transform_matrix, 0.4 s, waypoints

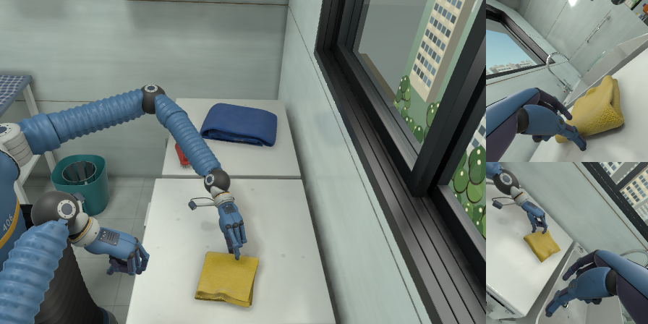R 523 -241 211, 0 0 -100, 100 0 0, 31, tips 16 8 144, 15 74 142, 6 34 79, -9 31 70. L 792 -54 31, 19 -53 -82, -28 78 -57, 24, tips 15 -14 144, 15 -70 142, 6 -36 79, -9 -32 71. Camera 749 -802 996, 6 78 -63, 100 -4 4
right matrix: 0.000 1.000 0.000 0.523 1.000 0.000 0.000 -0.241 0.000 0.000 -1.000 0.211; gripper: 0.031; thumb: 0.016 0.008 0.144; index: 0.015 0.074 0.142; middle: 0.006 0.034 0.079; ring: -0.009 0.031 0.070
left matrix: -0.942 -0.277 0.190 0.792 -0.336 0.776 -0.534 -0.054 0.000 -0.567 -0.824 0.031; gripper: 0.024; thumb: 0.015 -0.014 0.144; index: 0.015 -0.070 0.142; middle: 0.006 -0.036 0.079; ring: -0.009 -0.032 0.071

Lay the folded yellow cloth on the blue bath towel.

right matrix: 0.000 1.000 0.000 0.523 1.000 0.000 0.001 -0.241 0.001 0.000 -1.000 0.211; gripper: 0.030; thumb: 0.014 0.008 0.143; middle: 0.006 0.034 0.080; ring: -0.009 0.032 0.071
left matrix: -0.942 -0.275 0.191 0.794 -0.335 0.772 -0.541 -0.061 0.001 -0.574 -0.819 0.023; gripper: 0.012; thumb: 0.015 -0.022 0.144; index: 0.015 -0.062 0.142; middle: 0.006 -0.035 0.080
